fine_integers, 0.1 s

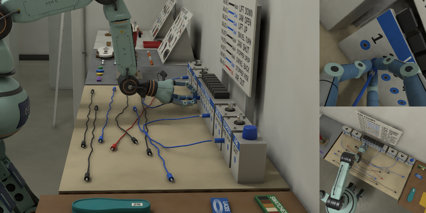R 656 139 832, 96 13 -24, 23 -87 45, 7, tips 0 -10 144, 10 4 145, -12 7 145. Base. Camera 401 -1763 1344, 7 96 -28, 100 -6 2
65611,13864,83159,22109,6982,17944,740,0,-991,14375,1048,445,14465,-1217,651,14528,0,0,0

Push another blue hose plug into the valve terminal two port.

65406,13853,83064,22114,7004,17946,827,0,571,13412,-1316,-652,12786,1388,-820,12633,-24,-2,2
